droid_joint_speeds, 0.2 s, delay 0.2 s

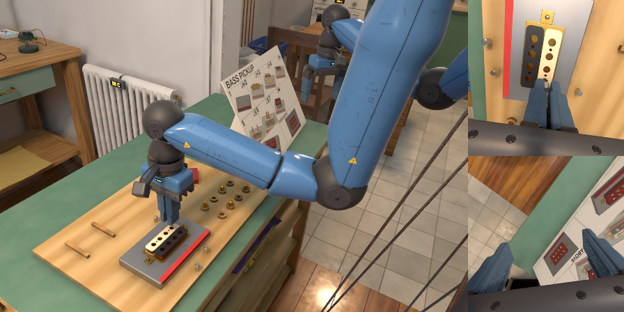R joints -24 30 84 0 -114 24, 552 -4 188, 0 0 -100, 0 100 0, 94. L joints 58 -2 110 0 -108 -107, 257 502 83, 0 0 -100, 75 66 0, 8. Torso joints 765. Base. Camera -307 569 598, 79 -28 -54, -31 -95 5

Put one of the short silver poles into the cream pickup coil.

[0.00, 0.00, 0.00, 0.00, 0.00, 0.00, 0.00, 0.00, 0.00, -0.01, 0.00, 0.01, 0.00, 1.00, 0.000, 0.000, 0.000, 0.00]
